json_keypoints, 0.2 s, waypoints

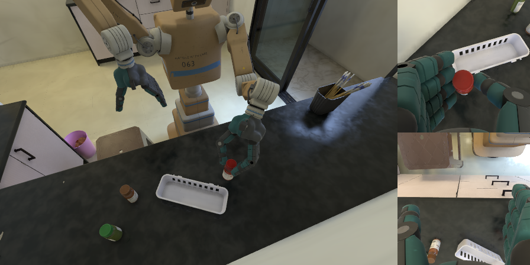R 351 -342 1073, 0 0 -100, 0 100 0, 156, tips 0 -96 181, 43 93 184, 14 93 184, -14 93 184, -43 93 184. L 742 -86 1033, 44 -55 -71, -78 -62 0, 29, tips 0 29 179, 43 -26 183, 14 -26 183, -14 -26 183, -43 -26 183. Camera 993 -283 1615, -58 18 -80, 33 94 -3
{"right": {"points": [351.3, -341.7, 1193.2, 351.3, -429.9, 1073.2, 351.3, -253.5, 1073.2], "thumb": [0.0, -95.8, 180.6], "index": [42.7, 92.9, 183.7], "middle": [14.2, 92.9, 183.7], "ring": [-14.2, 92.9, 183.7], "little": [-42.7, 92.9, 183.7]}, "left": {"points": [689.6, -20.0, 1118.8, 722.7, -101.2, 1033.2, 761.3, -70.5, 1033.2], "thumb": [0.0, 29.0, 179.4], "index": [42.7, -26.1, 183.1], "middle": [14.2, -26.1, 183.1], "ring": [-14.2, -26.2, 183.1], "little": [-42.7, -26.0, 183.1]}}

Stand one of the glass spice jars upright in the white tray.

{"right": {"points": [351.5, -341.5, 1193.2, 351.5, -429.7, 1073.2, 351.4, -253.3, 1073.2]}, "left": {"points": [711.9, -64.4, 1115.9, 753.5, -140.4, 1031.2, 780.1, -118.4, 1031.5], "thumb": [0.0, 5.0, 171.4], "index": [42.7, -15.2, 180.1], "middle": [14.2, -14.1, 179.1], "ring": [-14.2, -13.0, 179.2], "little": [-42.7, -15.1, 180.1]}}
